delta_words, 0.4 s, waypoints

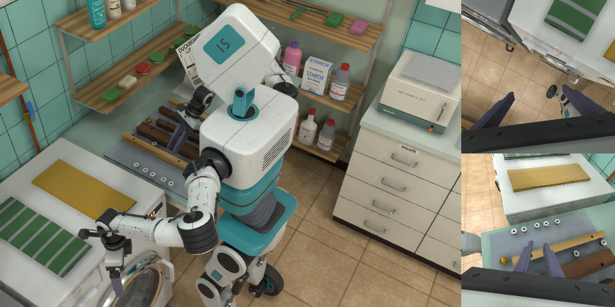R -172 1347 1368, -45 84 -31, -56 0 83, 27. L -278 1307 771, 0 100 -1, -9 1 100, 128. Base. Camera 2254, 3 71 71, 100 -5 0

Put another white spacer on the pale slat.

R left 1 down 38 near 110 tipnear 5 ccw 24 tipleft 4 L right 0 B500500500
